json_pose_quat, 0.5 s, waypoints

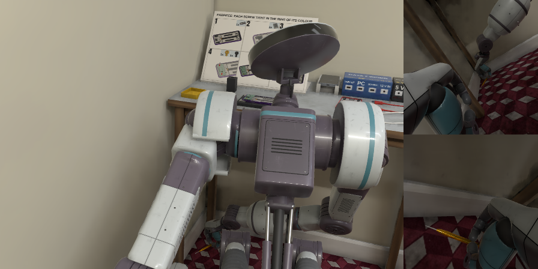R 705 233 56, 3 1 -100, 78 62 4, 0, tips 24 46 133, 28 68 135, 9 56 79. L 269 296 176, 48 -1 -88, -88 0 -48, 3, tips 24 -41 133, 27 -75 135, 9 -54 93. Base. Camera -939 68 1254, 92 13 -37, 15 -99 3
{"right": {"position": [0.705, 0.233, 0.056], "rotation": [0.012, 0.436, 0.900, 0.014], "gripper": 0.000, "thumb": [0.024, 0.046, 0.133], "index": [0.028, 0.068, 0.135], "middle": [0.009, 0.056, 0.079]}, "left": {"position": [0.269, 0.296, 0.176], "rotation": [0.171, -0.686, 0.684, -0.177], "gripper": 0.003, "thumb": [0.024, -0.041, 0.133], "index": [0.027, -0.075, 0.135], "middle": [0.009, -0.054, 0.093]}, "base": [0.000, 0.000, 0.000]}

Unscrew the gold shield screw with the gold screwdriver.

{"right": {"position": [0.664, 0.126, 0.199], "rotation": [0.137, 0.616, 0.763, 0.137], "thumb": [0.025, 0.049, 0.131], "index": [0.028, 0.065, 0.134], "middle": [0.009, 0.055, 0.080]}, "left": {"thumb": [0.024, -0.042, 0.132], "middle": [0.009, -0.054, 0.092]}}
